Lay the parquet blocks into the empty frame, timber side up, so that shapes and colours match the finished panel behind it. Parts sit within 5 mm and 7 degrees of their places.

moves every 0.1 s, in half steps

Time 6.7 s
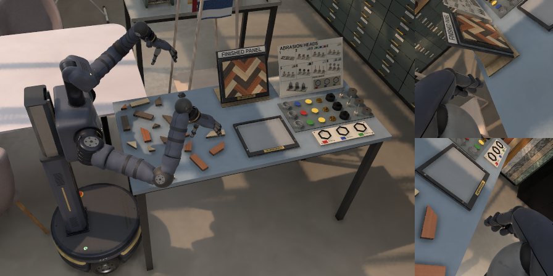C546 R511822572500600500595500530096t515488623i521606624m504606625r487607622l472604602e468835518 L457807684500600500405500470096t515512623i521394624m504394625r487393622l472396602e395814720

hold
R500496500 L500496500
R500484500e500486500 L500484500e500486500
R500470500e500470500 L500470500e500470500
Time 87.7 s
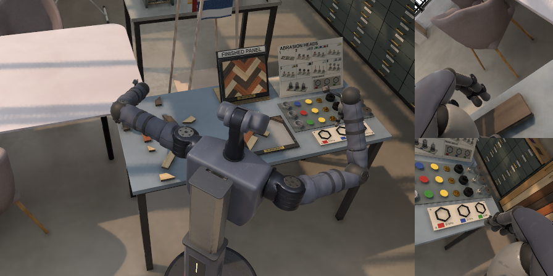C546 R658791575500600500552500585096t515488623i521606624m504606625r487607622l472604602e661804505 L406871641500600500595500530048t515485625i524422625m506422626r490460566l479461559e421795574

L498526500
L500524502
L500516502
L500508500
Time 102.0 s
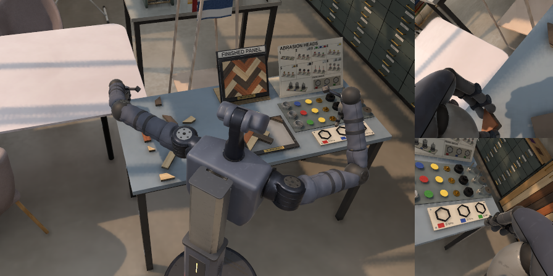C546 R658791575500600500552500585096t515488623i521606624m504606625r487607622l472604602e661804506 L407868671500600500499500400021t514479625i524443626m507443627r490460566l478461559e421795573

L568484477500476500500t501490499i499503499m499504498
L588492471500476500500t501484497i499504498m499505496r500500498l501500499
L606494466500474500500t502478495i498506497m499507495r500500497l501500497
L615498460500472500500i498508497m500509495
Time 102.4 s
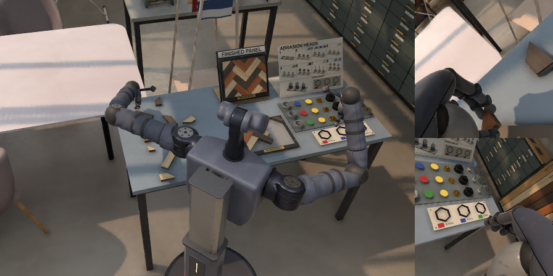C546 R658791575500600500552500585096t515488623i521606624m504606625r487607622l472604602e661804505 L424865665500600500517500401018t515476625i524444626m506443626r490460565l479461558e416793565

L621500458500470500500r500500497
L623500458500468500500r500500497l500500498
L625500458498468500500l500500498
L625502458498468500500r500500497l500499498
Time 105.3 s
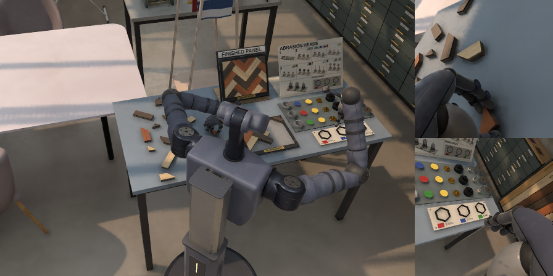C546 R658791575500600500552500585096t515488623i521606624m504606625r487607622l472604602e661804505 L524877631500600500588500453035t515482625i525433626m506432626r490458558l478459552e471805609

Lt500504499i498488499m500489499r500501506l501501505
Lt500498500i499497500m500496500l500500503
Lr500500504l500500503
Li500501500m500501500l500500502
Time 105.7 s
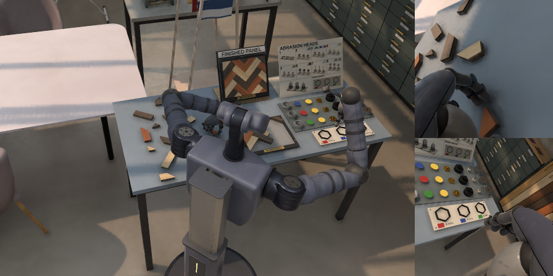C546 R658791575500600500552500585096t515488623i521606624m504606625r487607622l472604602e661804505 L524877631500600500588500453049t515485624i524421625m507421625r490459564l478460557e471805609

L500496500i500501500r500500502
L500488500r500500501
L500476500r500500501l501500501
L500466500
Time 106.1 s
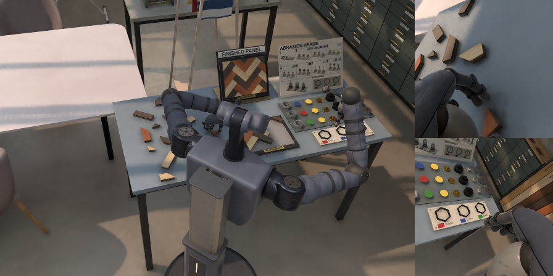C546 R658791575500600500552500585096t515488623i521606624m504606625r487607622l472604602e661804505 L524874631500600500588500453048t515484624i524422625m506422625r490459566l478460558e471804609

L500468500l500501501
Ll500501501
hold
hold
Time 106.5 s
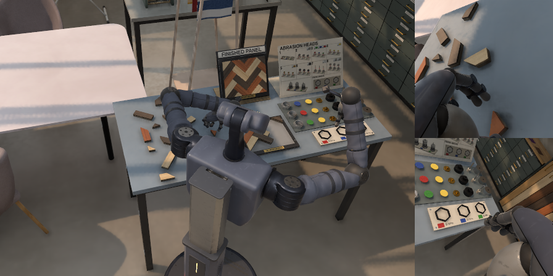C546 R658791575500600500552500585096t515488623i521606624m504606625r487607622l472604602e661804505 L524870631500600500588500453048t515484624i524422625m506422625r490460566l478461560e470803609

L500486498500510500500
L500472498500522500500
L500478498500538500500
L500492498500552500500
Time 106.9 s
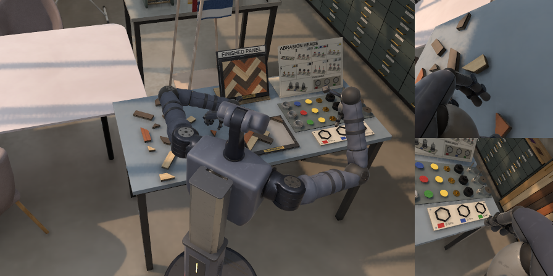C546 R658791575500600500552500585096t515488623i521606624m504606625r487607622l472604602e661804505 L524866631500600500580500440048t515484624i524422625m506422625r490460566l478461560e467800608

L500500498500560500500
L500500500500562500500e452484485
L500500498500562498500
L502498498500560498500
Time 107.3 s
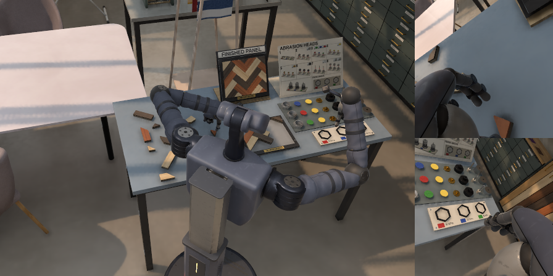C546 R658791575500600500552500586096t515488623i521606624m504606625r487607622l472604602e661804505 L524866631500600500546500411048t515484624i524422625m507422625r490460566l478461560e458798605

L500500496500560500500
L502500498502562500500
L500500498500562498500e450486471
L500500498500562498500
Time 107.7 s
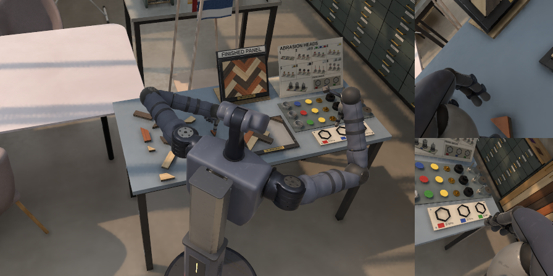C546 R658791575500600500552500585096t515488623i521606624m504606625r487607622l472604602e661804505 L525866631500600500502500400048t515484624i524422625m507422625r490460566l478461560e447796600

L500498498500560498500
L500500498500560500500
L500500498500562500500
L500500498500562500500
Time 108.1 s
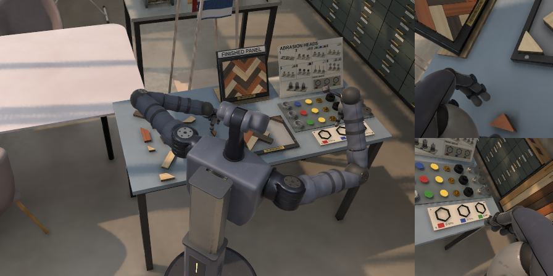C546 R658791575500600500552500585096t515488623i521606624m504606625r487607622l472604602e661804505 L525866630499600500458500409048t515484624i524422625m507422625r490460566l478461560e438795593

L500502498500560498500
L502506500500560498500
L500514500500556500500
L500520500500548500500
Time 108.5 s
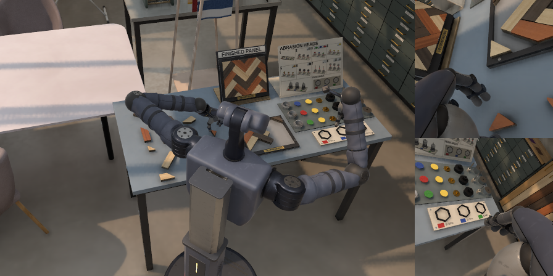C546 R658791575500600500552500585096t515488623i521606624m504606625r487607622l472604602e661804505 L525868630500600500424500436048t515484624i524422625m507422625r490460566l478461560e434795590

L500522500500536500500
L500518500500524500500
L500510500
hold
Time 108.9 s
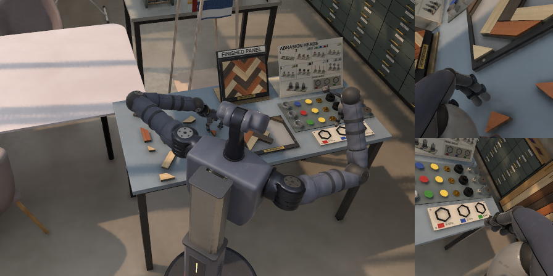C546 R658791575500600500552500585096t515488623i521606624m504606625r487607622l472604602e661804505 L525871630500600500413500451048t515484624i524422625m506422625r490460566l478461560e435795590

L500500498
hold
L500502500
L500514498
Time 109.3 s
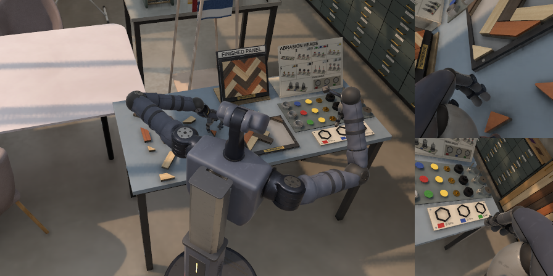C546 R658791575500600500552500585096t515488623i521606624m504606625r487607622l472604602e661804505 L525872630500600500413500451048t515484624i524422625m506422625r490460566l478461560e435795590

L500526498
L498526498e508500508
L500516500
L500506500
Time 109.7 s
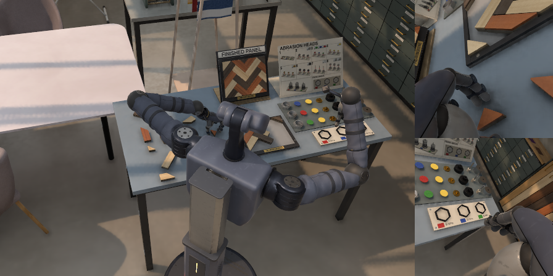C546 R658791575500600500552500585096t515488623i521606624m504606625r487607622l472604602e661804505 L525876630500600500413500451048t515484624i524422625m507422625r490460566l478461560e436795591

hold
hold
L500500500
Lt500496500i500504500m500504500
Lt500495500i500505500
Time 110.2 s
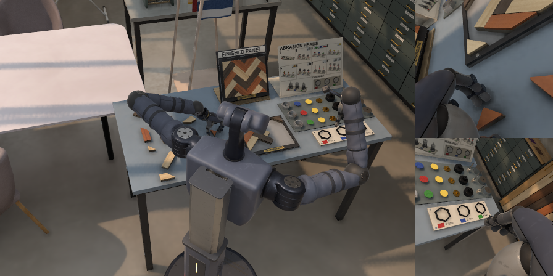C546 R658791575500600500552500585096t515488623i521606624m504606625r487607622l472604602e661804505 L525877630500600500413500451046t515484624i524423625m506422625r490460566l478461560e436795591

Lm500504500
Lt500496500i500504500m500504500
Lt500496500i500504500m500504500
Li500504500m500504500
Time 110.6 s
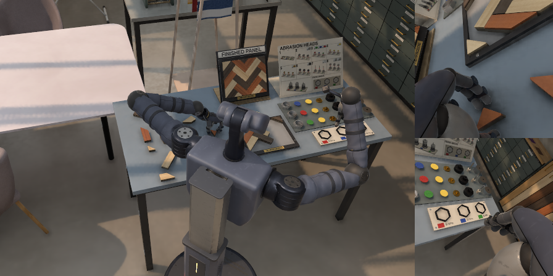C546 R658791575500600500552500585096t515488623i521606624m504606625r487607622l472604602e661804505 L525877630500600500413500451035t515478624i524429625m506428625r490460566l478461560e436795592

Lt500496500i500504500m500504500
Lt500496500i500504500m500504500
Lt500496500i500504500m500504500
Lt499496500i500504500m500504500
